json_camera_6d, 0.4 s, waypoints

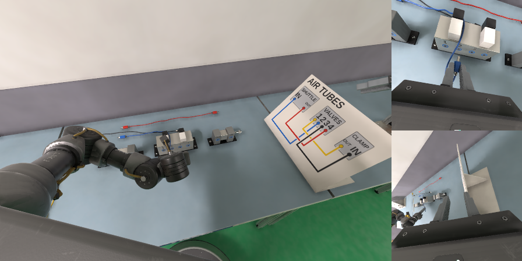R 581 -146 571, -53 6 85, 84 17 51, 34. L -93 111 694, -15 2 99, 97 -17 15, 14. Base. Head 12 50. Camera 670, 0 -65 -76
{"right": {"position": [0.581, -0.146, 0.571], "rotation": [0.114, -0.984, 0.137, 0.841, 0.169, 0.514], "gripper": 0.034}, "left": {"position": [-0.093, 0.111, 0.694], "rotation": [-0.174, -0.985, -0.004, 0.973, -0.173, 0.151], "gripper": 0.014}, "base": [0.000, 0.000, 0.000], "head": [0.201, 0.864]}

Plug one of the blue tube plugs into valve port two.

{"right": {"position": [0.581, -0.146, 0.571], "rotation": [0.114, -0.984, 0.137, 0.841, 0.169, 0.514], "gripper": 0.034}, "left": {"position": [-0.097, 0.110, 0.719], "rotation": [-0.174, -0.985, -0.004, 0.973, -0.173, 0.151], "gripper": 0.000}, "base": [0.000, 0.000, 0.000], "head": [0.200, 0.864]}
